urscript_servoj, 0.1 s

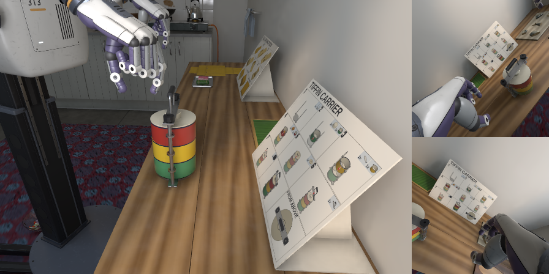R joints 97 57 -83 107 -104 70 -144, 580 -221 332, 0 0 -100, 96 30 0, 25, tips 15 19 124, 15 75 125, 6 44 74, -10 40 66, -21 39 60. L joints 127 46 -102 144 81 -86 102, 382 135 338, -1 1 -100, -100 -8 1, 25, tips 15 -19 125, 15 -75 125, 6 -43 74, -10 -40 66, -21 -39 59. Torso joints 738. Base. Camera 867 -586 473, -35 81 -47, 91 41 1
servoj([1.6846, 0.9886, -1.4467, 1.8660, -1.8119, 1.2265, -2.5198]) # right
rq_move(188) # right
set_thumb([0.015, 0.019, 0.124]) # right
set_index([0.015, 0.075, 0.125]) # right
set_middle([0.006, 0.044, 0.074]) # right
set_ring([-0.010, 0.040, 0.066]) # right
set_little([-0.021, 0.039, 0.060]) # right
servoj([2.2099, 0.8046, -1.7832, 2.5082, 1.4096, -1.5004, 1.7769]) # left
rq_move(188) # left
set_thumb([0.015, -0.019, 0.125]) # left
set_index([0.015, -0.075, 0.125]) # left
set_middle([0.006, -0.043, 0.074]) # left
set_ring([-0.010, -0.040, 0.066]) # left
set_little([-0.021, -0.039, 0.059]) # left
set_torso([0.738])
set_base([0.000, 0.000, 0.0000])

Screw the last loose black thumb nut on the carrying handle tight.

halt
